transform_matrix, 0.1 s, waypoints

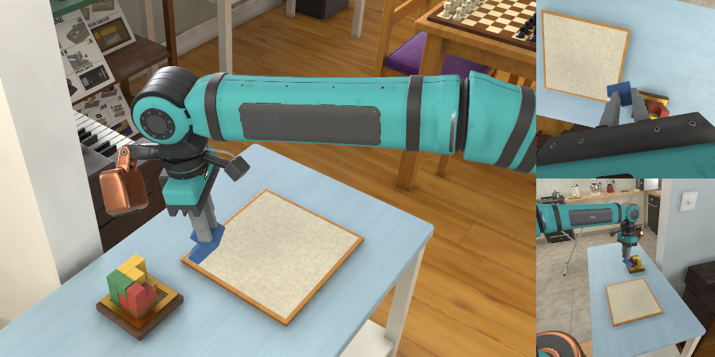R 676 198 165, -16 -9 -98, -37 93 -2, 20. Camera 240 717 808, 41 -66 -63, -84 -55 2
matrix: -0.916 -0.369 -0.159 0.676 -0.359 0.929 -0.087 0.198 0.180 -0.023 -0.983 0.165; gripper: 0.020

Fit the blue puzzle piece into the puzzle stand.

matrix: -0.413 -0.877 -0.245 0.707 -0.739 0.480 -0.473 0.252 0.532 -0.014 -0.846 0.167; gripper: 0.010
